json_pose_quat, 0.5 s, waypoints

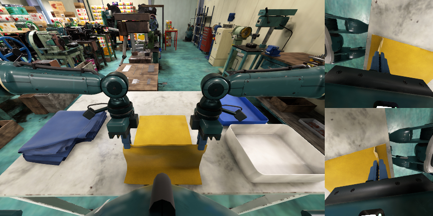R 319 -133 156, -24 1 -97, -97 1 24, 4. L 323 121 159, -24 0 -97, 97 0 -24, 3. Base. Head 0 40. Camera 115 0 497, 77 0 -64, 0 -100 0
{"right": {"position": [0.319, -0.133, 0.156], "rotation": [0.082, 0.700, -0.704, -0.086], "gripper": 0.004}, "left": {"position": [0.323, 0.121, 0.159], "rotation": [0.085, -0.701, -0.703, 0.086], "gripper": 0.003}, "base": [0.000, 0.000, 0.000], "head": [-0.001, 0.697]}

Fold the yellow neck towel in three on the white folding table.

{"right": {"position": [0.282, -0.132, 0.188], "rotation": [0.085, 0.700, -0.704, -0.089], "gripper": 0.006}, "left": {"position": [0.286, 0.122, 0.189], "rotation": [0.086, -0.701, -0.702, 0.087], "gripper": 0.000}, "head": [0.001, 0.697]}
